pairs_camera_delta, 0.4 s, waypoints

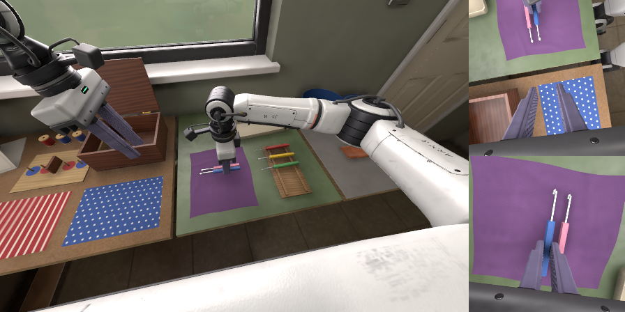R -29 44 553, 0 61 79, -17 -78 61, 12. L -251 -22 392, 20 57 80, 17 78 -60, 32. Base. Head -10 52. Camera 497, 0 -62 -79

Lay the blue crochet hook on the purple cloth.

R: position x=+0 y=+3 z=+3 rotation rx=+0.0 ry=+0.0 rz=+0.0 grip=-4 | L: position x=+0 y=+0 z=+0 | head pan=-0.1 tilt=+0.0
